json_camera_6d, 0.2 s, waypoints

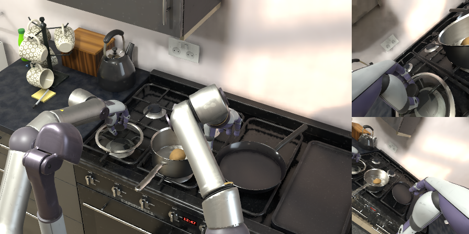R 109 70 1319, -2 78 63, 44 -56 70, 106, tips 16 -12 136, 28 115 137, 5 116 138, -18 116 134. L -208 40 1815, 6 70 71, -59 60 -54, 29, tips 16 -25 137, 24 -71 138, 5 -71 138, -13 -64 134. Camera 1272, 2 -78 -63
{"right": {"position": [0.109, 0.070, 1.319], "rotation": [-0.897, -0.290, 0.334, 0.442, -0.557, 0.703], "gripper": 0.106, "thumb": [0.016, -0.012, 0.136], "index": [0.028, 0.115, 0.137], "middle": [0.005, 0.116, 0.138], "ring": [-0.018, 0.116, 0.134]}, "left": {"position": [-0.208, 0.040, 1.815], "rotation": [0.804, 0.383, -0.455, -0.591, 0.598, -0.542], "gripper": 0.029, "thumb": [0.016, -0.025, 0.137], "index": [0.024, -0.071, 0.138], "middle": [0.005, -0.071, 0.138], "ring": [-0.013, -0.064, 0.134]}}

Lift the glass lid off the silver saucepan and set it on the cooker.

{"right": {"position": [0.109, 0.070, 1.319], "rotation": [-0.897, -0.290, 0.334, 0.442, -0.557, 0.703], "gripper": 0.106, "thumb": [0.016, -0.012, 0.136], "index": [0.028, 0.115, 0.137], "middle": [0.006, 0.116, 0.138], "ring": [-0.018, 0.116, 0.134]}, "left": {"position": [-0.208, 0.044, 1.819], "rotation": [0.804, 0.382, -0.455, -0.591, 0.598, -0.542], "gripper": 0.014, "thumb": [0.019, -0.052, 0.129], "index": [0.023, -0.053, 0.132], "middle": [0.005, -0.062, 0.134], "ring": [-0.013, -0.064, 0.134]}}
